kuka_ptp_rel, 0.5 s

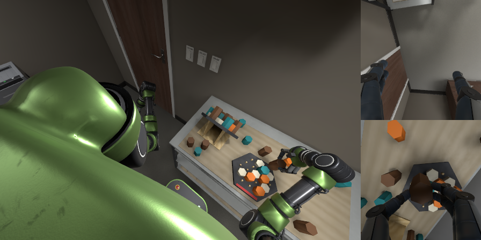R joints 13 12 113 26 -93 146, 548 -276 177, -1 -1 -100, -86 -50 1, 38, tips 0 -27 144, 12 28 146, -12 28 146. L joints 45 17 89 -37 -114 -64, 389 621 88, 15 19 -97, -98 18 -11, 126, tips 0 75 145, 12 -74 147, -12 -74 147. Torso joints 717. Base. Camera 88 45 849, 43 34 -84, 62 -78 0

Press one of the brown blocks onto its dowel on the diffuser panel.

R: PTP_REL {A1 0.10, A2 -2.18, A3 -3.41, A4 0.02, A5 5.00, A6 -2.51}
R: GRIP(23.0)
